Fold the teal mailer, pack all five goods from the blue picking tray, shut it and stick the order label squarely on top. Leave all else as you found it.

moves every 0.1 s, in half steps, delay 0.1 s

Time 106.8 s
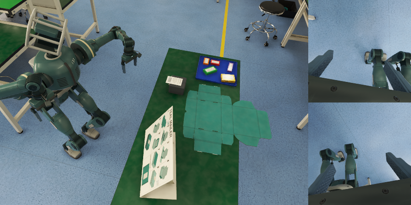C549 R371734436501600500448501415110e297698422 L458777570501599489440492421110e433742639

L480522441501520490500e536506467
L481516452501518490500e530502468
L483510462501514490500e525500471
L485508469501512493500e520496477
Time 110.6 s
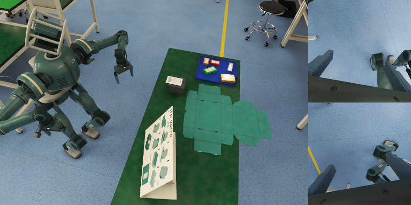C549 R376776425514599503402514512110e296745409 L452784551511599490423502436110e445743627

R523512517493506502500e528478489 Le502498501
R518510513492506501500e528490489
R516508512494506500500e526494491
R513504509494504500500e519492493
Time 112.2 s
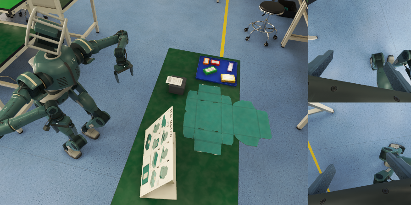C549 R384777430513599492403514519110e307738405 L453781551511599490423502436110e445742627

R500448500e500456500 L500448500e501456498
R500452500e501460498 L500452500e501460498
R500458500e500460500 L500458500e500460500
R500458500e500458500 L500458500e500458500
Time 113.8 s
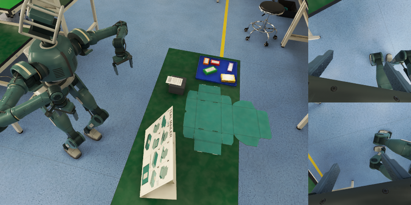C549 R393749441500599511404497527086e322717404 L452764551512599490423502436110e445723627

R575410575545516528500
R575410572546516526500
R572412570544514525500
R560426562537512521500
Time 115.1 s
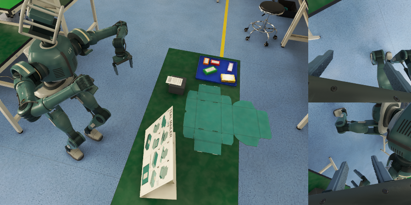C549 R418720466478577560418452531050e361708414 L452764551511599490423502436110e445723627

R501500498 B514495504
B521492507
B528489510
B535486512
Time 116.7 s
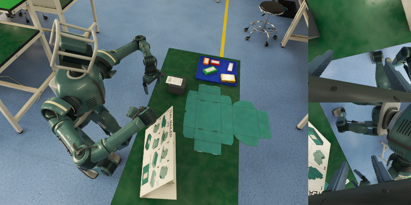C549 R488720416467577555413452514050e438708357 L506764507513599492436502423110e482723581

B559478520
B556479518
B551480517
B546482516
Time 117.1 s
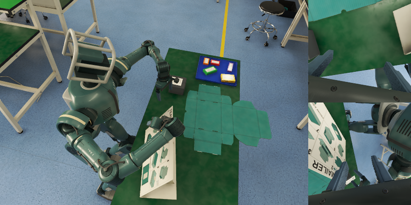C549 R512720403463577553413452509050e467708341 L524764495514599493441502419110e497723567

B541484514
B535487511
B529489509
B522492507
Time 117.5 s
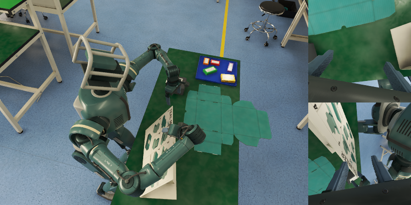C549 R529720395461577552412452506050e487708331 L537764487514599493444502417110e507723558

B514494505
B507497503
hold
hold
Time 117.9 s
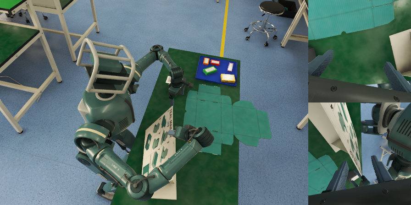C549 R534720393461577551412452504050e495708327 L541764485514599494445502416110e511723555

hold
hold
R500504500
R503528503
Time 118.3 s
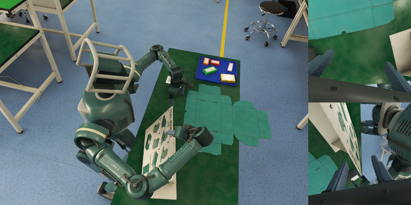C549 R533720393461577551412452505050e495708327 L541764485514599493445502416110e511723555

R508554507500498500495
R504566511
R494566519500500500488
R485560524
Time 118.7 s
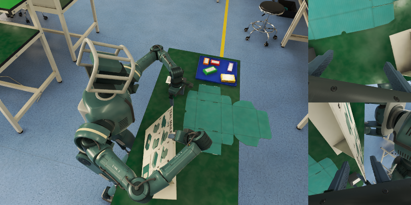C549 R534732395460577551412452504041e495713327 L541764485514599493445502416110e511723555

R478554529500500500492
R477548530
R478542526
R487524515
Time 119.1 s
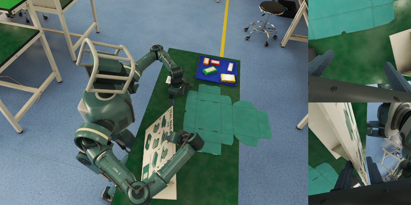C549 R529744401460577551412452504030e494720325 L541764485514599493445502416110e511723555

R496506505
hold
R500500500500500500470
hold
hold
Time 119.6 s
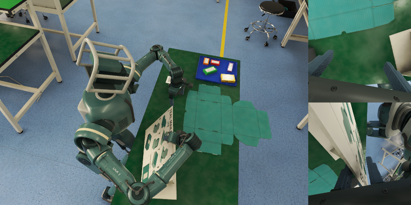C549 R528746402460577551412452504025e494721325 L541764485514599493445502416110e511723555

hold
hold
hold
R500496500
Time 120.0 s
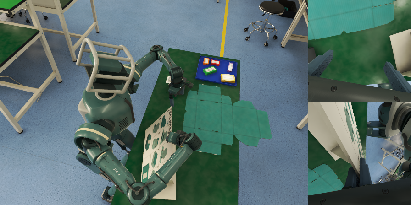C549 R528746402460576551412452504003e494721325 L541764485514599493445502416110e511723555

R500478500500500500500
R500458500
R500446500e505466507
R502446501
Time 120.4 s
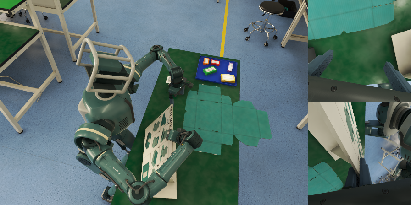C549 R528740402460577551412452504003e494719325 L541764485514599493445502416110e511723555

R500466500
hold
R500498500
hold
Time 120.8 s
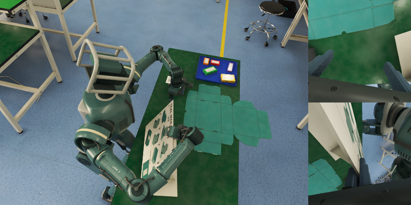C549 R528734402461577551412452504003e495715326 L541764485514599494445502416110e511724555

hold
hold
R509498471502514501500
R520498440500530503500
R525498419499540502500
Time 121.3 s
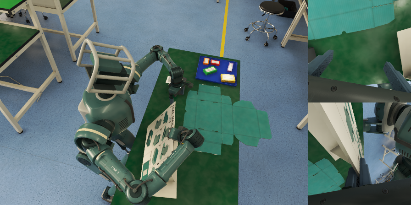C549 R530734398464576554413452510003e493715324 L541764485514599493445502416110e511724555

R526498412499544502500
R526498409500544500500
R524500407500544500500
R523500406500546500500
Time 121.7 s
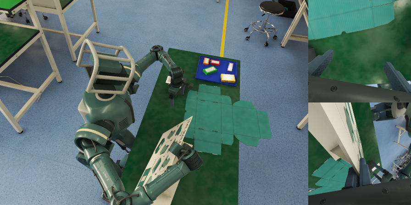C549 R535734377484577562421452538003e480716314 L541764485514599493445502416110e511724555

R521498408500548503500
R520498406500548503500
R521498405500548500500e442496479
R521498402500550500500
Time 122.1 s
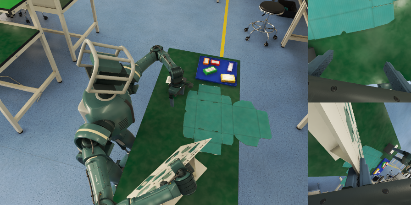C549 R539734356508577564441452565003e466718307 L541764485514599493445502416110e511724555

R521498402500550500500
R518504402500548500500
R512516413502544501500
R506538444502530501500
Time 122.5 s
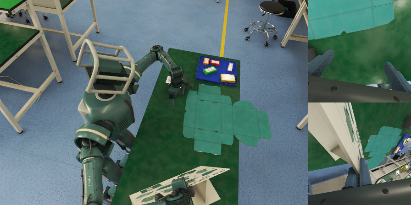C549 R543735334531577556468453582003e455718304 L541764485514599493445502416110e511724555

R501552480
R500546500
R499532504500500500532
R499514502
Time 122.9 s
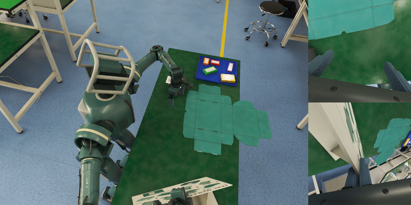C549 R543745329536576554476452584003e450720303 L541764485514599493445502416110e511724555

R499504502
hold
hold
hold
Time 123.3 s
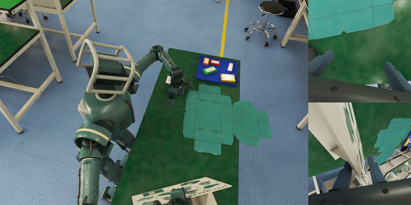C549 R543746330536576553476452584035e449721303 L541764485514599493445502416110e511724555

R497496497500500500503
R489472482
R479446466
R473436458
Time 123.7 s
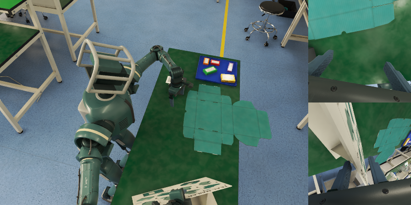C549 R541742327536576553476452585038e448720303 L541764485514599493445502416110e511724555

R473444461
R483468477
R494490492500500503505
hold
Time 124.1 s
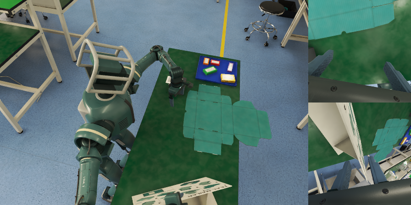C549 R537732320536576554476452584038e447718302 L541764485514599493445502416110e511724555

R502500501500500500500
R500500500500500500497
R500500500500500500500
hold
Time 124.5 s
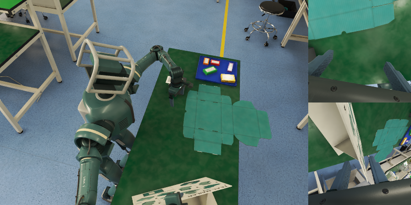C549 R537732320536576554476452584040e447718302 L541764485514599493445502416110e511724555

hold
hold
R496472502493500499500 L520514480500494503500
R485446505480500501500 L541528459500486503500
R457460510452500504500e486470501 L559538440500480506500
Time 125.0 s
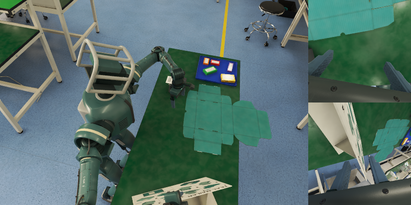C549 R536728321536578550476456586040e448717303 L544766482513599494448502414110e514725553

R430486514425498504500 L571544429500476506500
R421496512417498505500 L576546420500474506500
R431498509424500506500 L579546417499472507500
R458498506453500502500 L582546417498472506500
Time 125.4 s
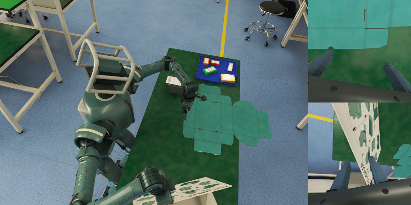C549 R522722324533594503476505597040e443712303 L559775466508600496465500406110e529731537

L582548417499474504500
R498502499499500502500 L581548414500474506500e542514393
L578546419500474506500e534508390
L567536434500478503500e521506405
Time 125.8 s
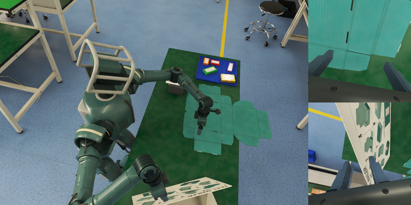C549 R518722324533594490476519595040e442712303 L577785446503600498485498401110e540736514

L553528451499484502500e513504424
L532514472
L512504492
hold
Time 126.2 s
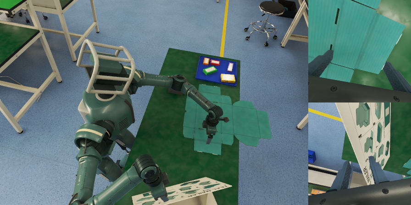C549 R518722324533594490476519595040e443712303 L586790437501600498494498400110e544737498

hold
L500500500500498500500
B499503499
B499507499
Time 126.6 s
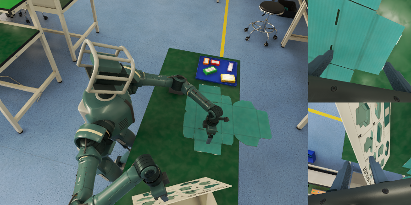C549 R518722324533594490476519595040e443712303 L586791437502600498495498400110e544737498

B499511498
B499516496
B498520495
B497524495
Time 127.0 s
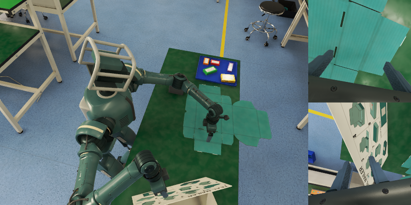C549 R518722329533594490477518596040e442712307 L587790441502600498494498400110e545737501

B497527494
B497530493
B497533493
B497535493
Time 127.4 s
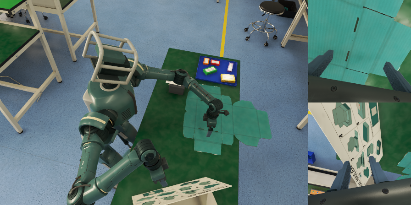C549 R518722340532594489479518596040e442712319 L589790451502600498492498400110e548737511

B496536492
B496536491
B496537491
B497536492
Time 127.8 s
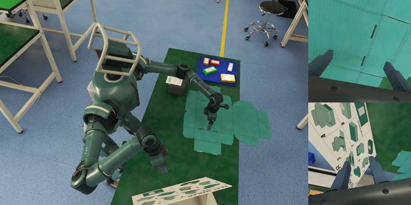C549 R518722354532594488481519596040e441712335 L591790463502600498490498401110e552737524

B497535493
B497534493
B496532493
B497529493
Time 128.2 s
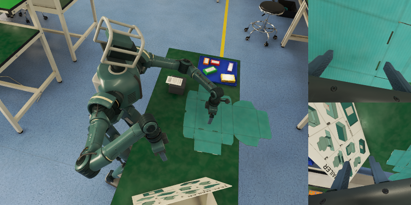C549 R518722368532594487484519597040e442712350 L595790475502600498487498401110e557737537

B497525494
B498522495
B498518496
B499514497
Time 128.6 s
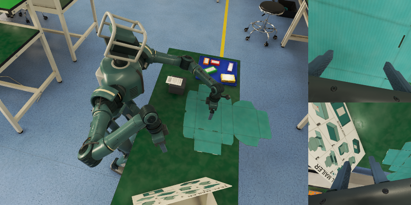C549 R519722377532594487485519597040e442712362 L597790483502600498486498401110e560737546

B499509498
hold
hold
hold
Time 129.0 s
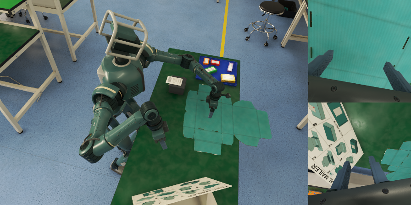C549 R519722380532594487486519597040e442712366 L598790486501600498485498401110e562737550

hold
hold
L503522500
L504542501
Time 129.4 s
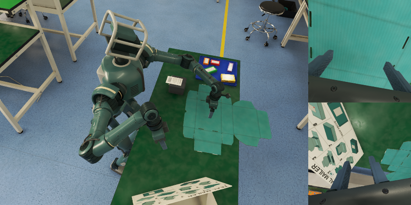C549 R519722380532594487486519597040e442712366 L598791486502600498485498401110e562737550

L505552504
L505550507
L503552508
L503550505500502500500
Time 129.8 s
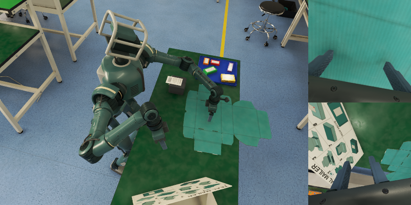C549 R519722380532594487486519597040e442712366 L599802487501600498485498401110e561741549

L503530503
L500522500
L487520481500502500500
L474520459500506500500
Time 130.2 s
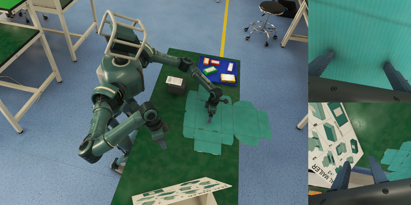C549 R519722380532594487486519597040e442712366 L599805487502600498485498401110e560743549

L462522443
L457522442500506503500
L459522444500508503500e493504465
L460520445500508503500
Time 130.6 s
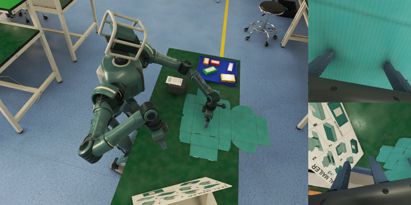C549 R519722380532594487486519597040e442712366 L592805476502600498481498402110e559744542

L458520448500506503500
L460520455502506501500
L471520472
hold
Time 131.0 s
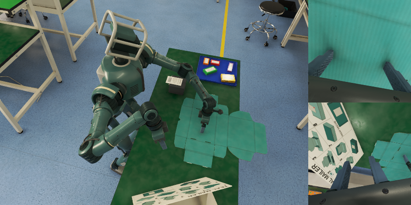C549 R519722380532594487486519597040e442712366 L585805466502600498477498403110e558744535

L493520499500502503500
L494520500
hold
L490520499
L467520495502506501500
L440520490500510503500
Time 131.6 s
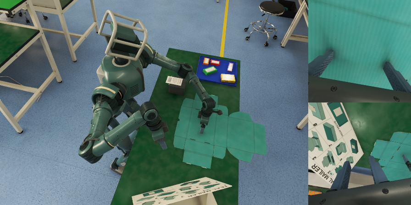C549 R519722380532594487486519597040e442712366 L584805465502600498477498403110e558744534

L426522491500512503500
L420522492500512503500
L421520490500512503500
L428518488500510503500
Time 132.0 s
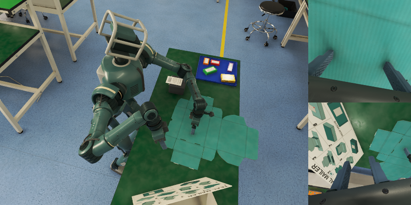C549 R519722380532594487486519597040e442712366 L570805463503600497469498405110e558746536

L453518494500508503500
hold
hold
hold
R503480508499496502500 L497492503500508503500e504488501
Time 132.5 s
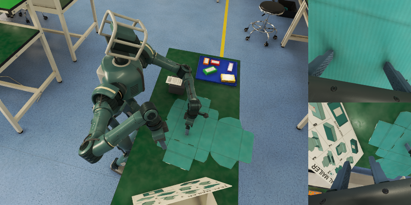C549 R519722380532594487486519597040e442712366 L563805462503600497466498406110e557748536

R505468522500492503500 L505466504500520503500
R504504554500484506500 L525456505500546500500
R503552582498474509460 L536468507500574500500
R504576593498468511500 L540480508500584500500
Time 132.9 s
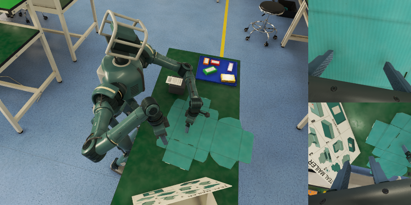C549 R520719386530595489479518596040e445710366 L565799463501600497449498414110e559744537

R503580598500468513500 L541486511500586500500
R504582596498468511500 L538492511500586500500
R506582595498468511500 L538494508500588500500
R506582595501468511500e566506509 L538494508500588500500e506480500
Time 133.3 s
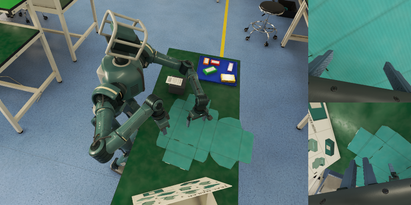C549 R521737407524597493455518587010e454711366 L575796467499600497407498462110e560740538

R503578595501468511500e572506514 L535496509500584500500e506480500
R500576595499468510500 L529512509501570498500
R502580596499468510500 L522528505501552498500
R505582599498468511500 L513522503500528500500
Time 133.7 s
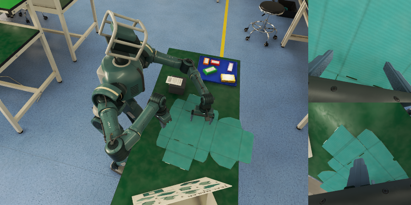C549 R522754428517599497434514574000e470713370 L584796470498600499403498522110e561737537

R505584599498468511500
R506586597499468510500
R506584592499468510500
R504582588499470510500e576542571
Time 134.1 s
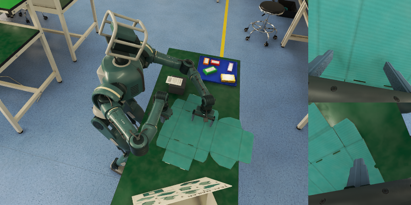C549 R524773451508600498417508555000e493721381 L586799471497600499406498534110e560738537

R502582584499472510500e565544572
R500574558500480506500e541540554
R498560530500490503500
R498532509 L498500499
